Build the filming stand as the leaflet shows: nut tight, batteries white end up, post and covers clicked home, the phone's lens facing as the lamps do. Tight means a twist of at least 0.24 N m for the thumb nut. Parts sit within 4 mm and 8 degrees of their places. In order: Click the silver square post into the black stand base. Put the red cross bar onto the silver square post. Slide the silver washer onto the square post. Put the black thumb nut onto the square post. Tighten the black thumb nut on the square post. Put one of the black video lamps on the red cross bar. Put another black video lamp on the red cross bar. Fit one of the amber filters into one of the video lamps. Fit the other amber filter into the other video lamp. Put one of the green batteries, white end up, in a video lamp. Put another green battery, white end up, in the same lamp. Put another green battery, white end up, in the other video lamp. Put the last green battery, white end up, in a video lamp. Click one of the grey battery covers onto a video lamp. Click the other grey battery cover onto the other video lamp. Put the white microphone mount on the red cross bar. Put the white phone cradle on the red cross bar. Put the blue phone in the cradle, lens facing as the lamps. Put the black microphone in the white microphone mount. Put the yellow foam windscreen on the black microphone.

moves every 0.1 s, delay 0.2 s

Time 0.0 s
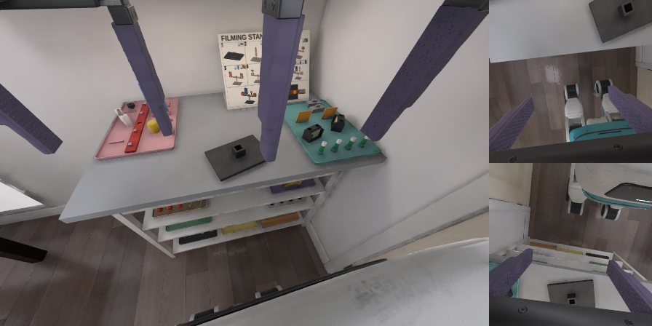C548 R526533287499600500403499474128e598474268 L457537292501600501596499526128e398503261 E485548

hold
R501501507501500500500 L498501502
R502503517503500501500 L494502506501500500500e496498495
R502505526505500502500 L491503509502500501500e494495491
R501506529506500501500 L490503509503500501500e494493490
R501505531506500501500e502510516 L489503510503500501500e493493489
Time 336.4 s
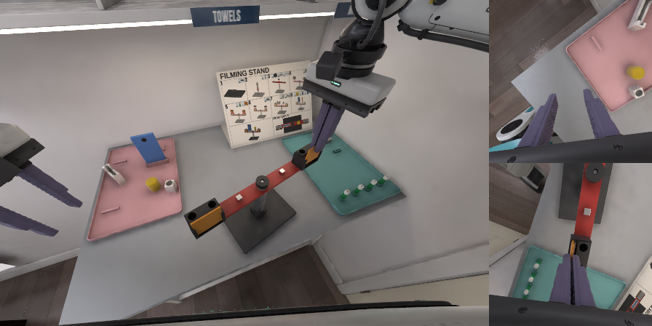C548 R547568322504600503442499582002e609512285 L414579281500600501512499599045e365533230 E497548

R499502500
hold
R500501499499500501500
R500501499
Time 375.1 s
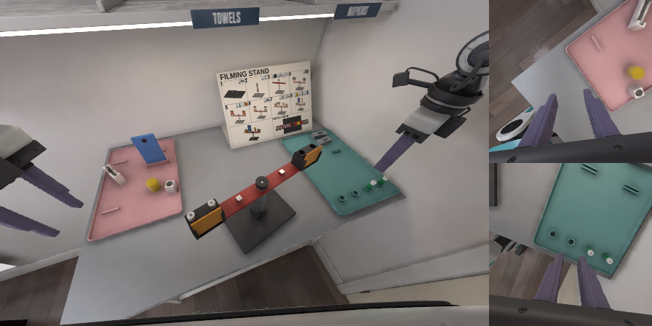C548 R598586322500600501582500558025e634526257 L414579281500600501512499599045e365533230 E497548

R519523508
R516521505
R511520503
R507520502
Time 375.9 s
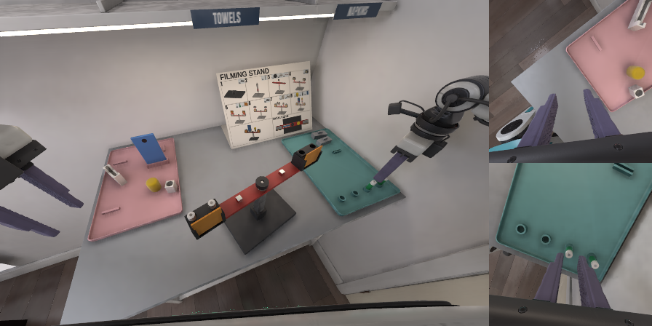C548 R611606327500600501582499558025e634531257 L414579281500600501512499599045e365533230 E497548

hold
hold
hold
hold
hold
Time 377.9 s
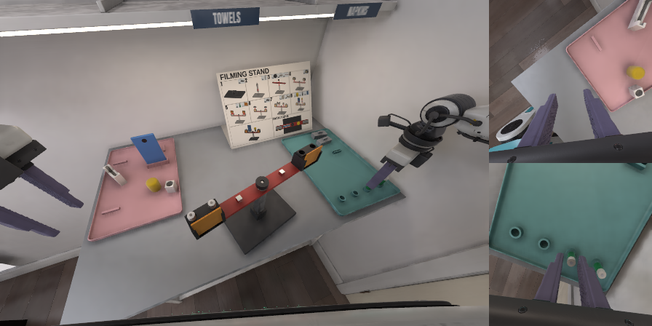C548 R610613327500600500582500557025e634533258 L414579281500600501512499599045e365533230 E497548

R500499501500500500504
R500500500500500500493
hold
hold
R500500500500500500504
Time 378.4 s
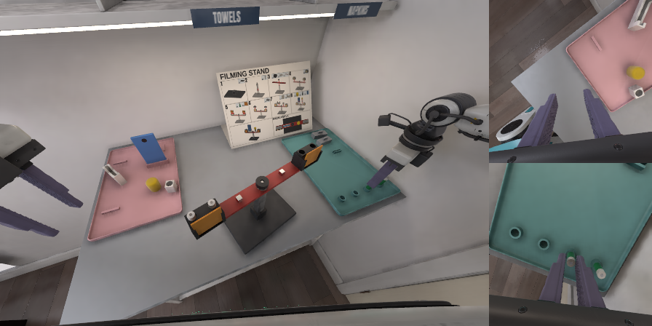C548 R610613327500600500582500557019e634532258 L414579281500600501512499599045e365533230 E497548

R500500500500500500495
hold
hold
R500500500500500500504
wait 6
R499489500
R499479500
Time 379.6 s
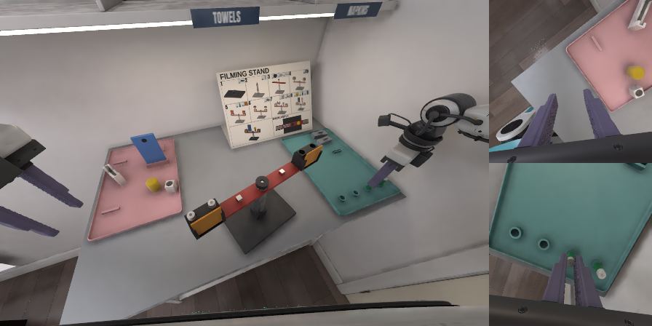C548 R609613327500600500582499557013e634532258 L414579281500600501512499599045e365533230 E497548

R498474500
R497473500
R495471500
R491469500
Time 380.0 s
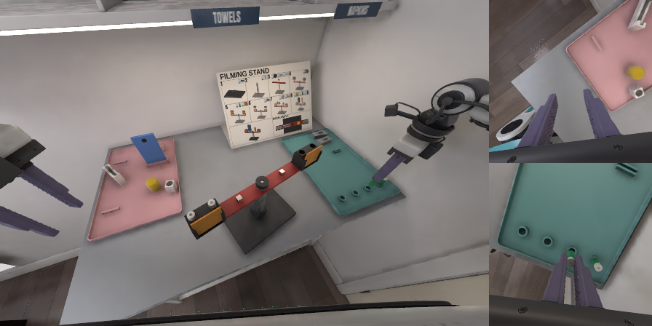C548 R609604327500600501582499557013e634531257 L414579281500600501512499599045e365533230 E497548

R487468499
R484468498
R482470498
R480471498e494487507
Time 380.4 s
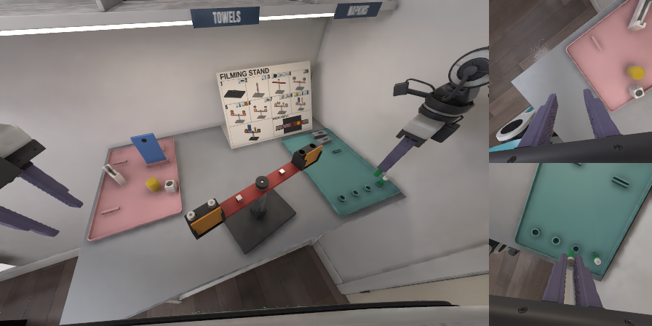C548 R604590326501600501582499557013e634528258 L414579281500600501512499599045e365533230 E497548

R477471499
R474470500
R471471500
R469473500
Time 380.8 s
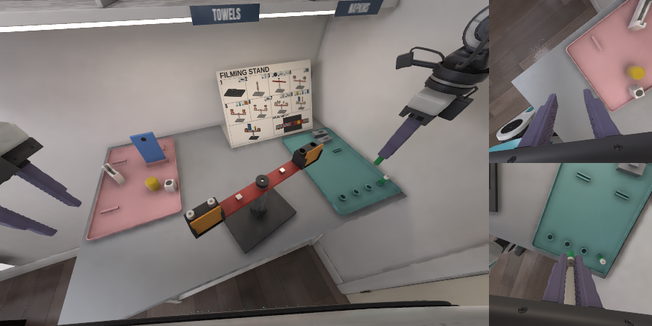C548 R595576326501600501582499557013e631521261 L414578281500600501512499599045e365533230 E497548

R467474501
R465475502
R464479502e482482517
R464485500
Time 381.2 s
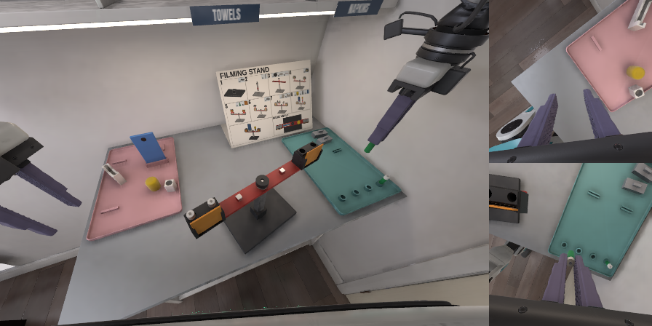C548 R581564326501600500582499557013e626515267 L414578281500600501512499599045e365533230 E497548

R465490499
R465494498
R463497497
R461500496
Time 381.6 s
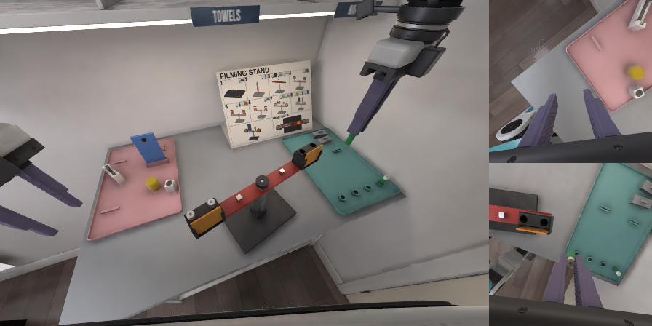C548 R565558326501600500582499557013e618509275 L414578281500600501513499599045e365533230 E497548

R460501495e479489514
R461500495
R468499497
R476501498
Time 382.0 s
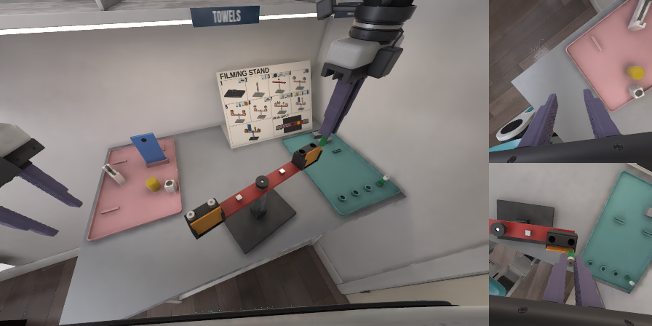C548 R548558324501600500582499557013e609505281 L414579281500600501512499599045e365533230 E497548

R485506498
R492510497
R498507498
hold
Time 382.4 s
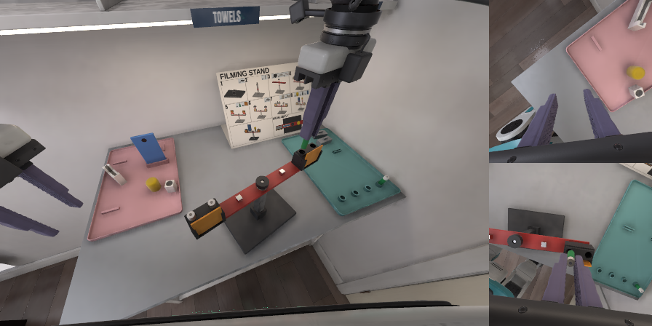C548 R538560323501600500582499557013e602503285 L414579281500600501513499599045e365533230 E497548

hold
R500500500
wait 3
R500501500
hold
hold
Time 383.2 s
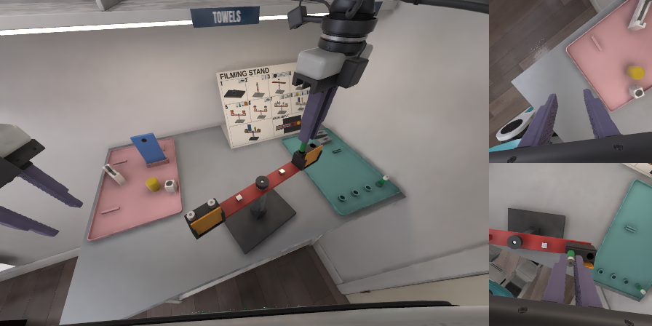C548 R538561322500600500582499557013e602504286 L414579281500600501512499599045e365533230 E497548

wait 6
R499501500
R499503500
R500504500
R500504500
R500500500
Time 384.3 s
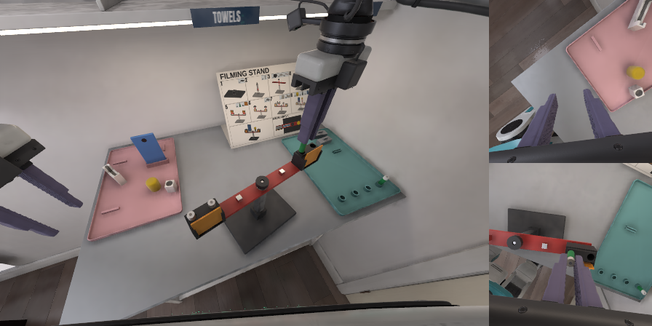C548 R538562322501600500582499557013e602504286 L414579281500600501512499599045e365533230 E497548

hold
hold
hold
hold
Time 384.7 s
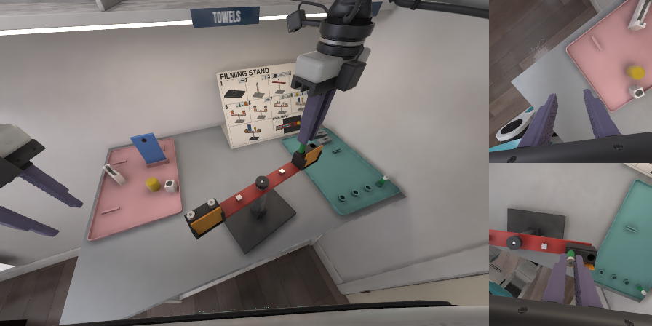C548 R538562322501600500582499557013e602504286 L414579281500600501512499599045e365533230 E497548

hold
hold
hold
R500501500
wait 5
R501502500
R500501499
R499501499
R499501500
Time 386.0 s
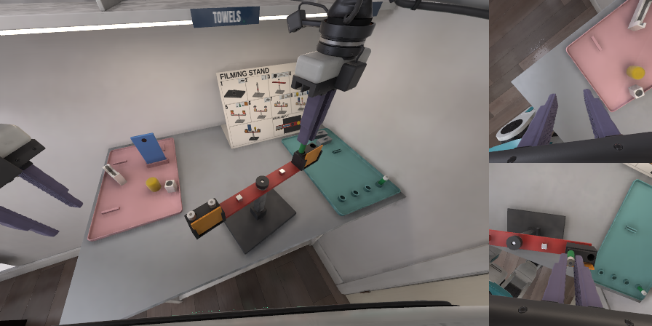C548 R538562323500600501582499557013e603504286 L414579281500600501512499599045e365533230 E497548

R499501501
hold
R500501502
hold
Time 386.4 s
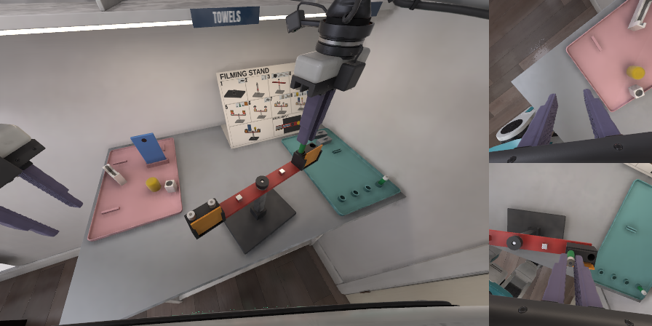C548 R538562323501600500582499557013e602504286 L414579281500600501512499599045e365533230 E497548

R501501501
R502501500
R503501500
R502501499
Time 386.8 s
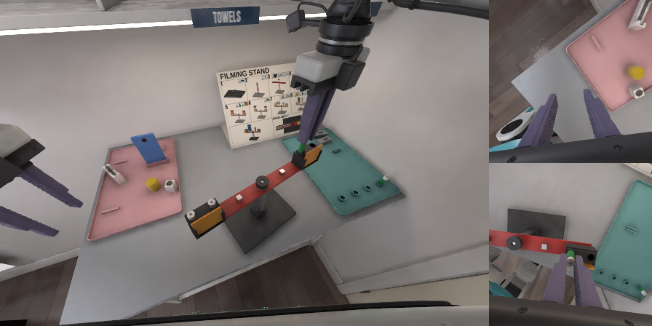C548 R538562323500600500582500557013e602504286 L414579281500600501512499599045e365533230 E497548

hold
R500501498
R499500500
R499500501
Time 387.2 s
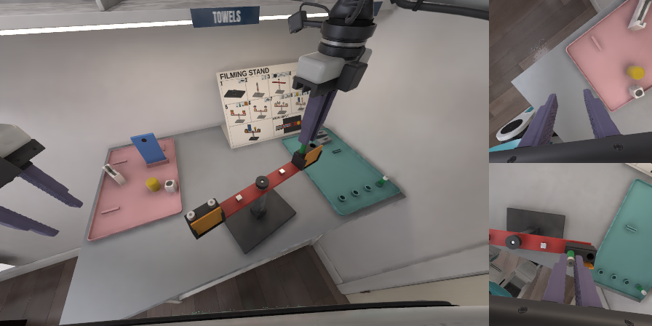C548 R538563322501600500582499557013e603505286 L414579281500600501512499599045e365533230 E497548

R500501501
hold
R500501500
R500502500
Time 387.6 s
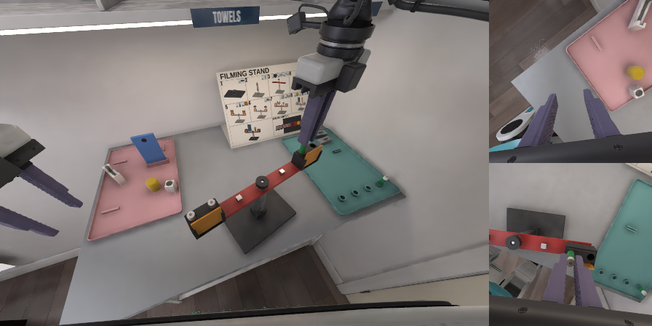C548 R538563322501600500582499557013e603505286 L414579281500600501512499599045e365533230 E497548

hold
R500501500
R500501500
R500502500
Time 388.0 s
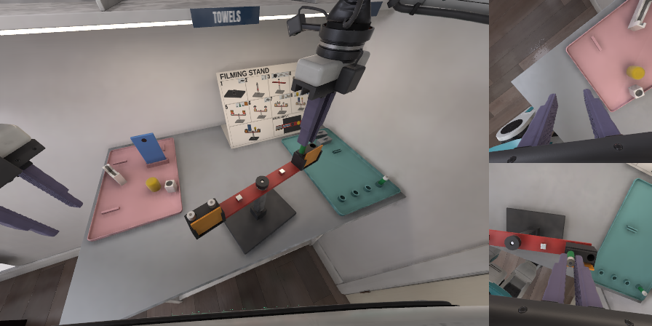C548 R538564322500600500582499557013e603505286 L414579281500600501512499599045e365533230 E497548

hold
R500501500
R500501500
R500502500
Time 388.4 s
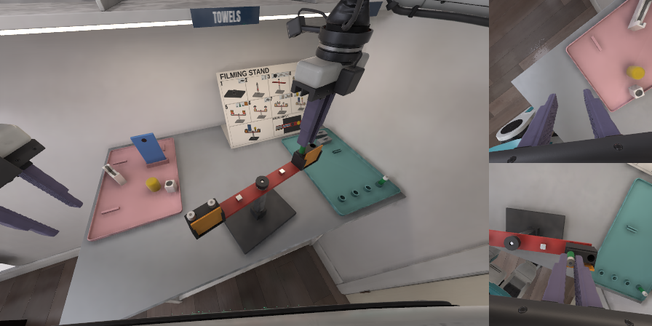C548 R538564322501600500582499557013e603505286 L414579281500600501512499599045e365533230 E497548

hold
R500501500
R500501500
R500502500
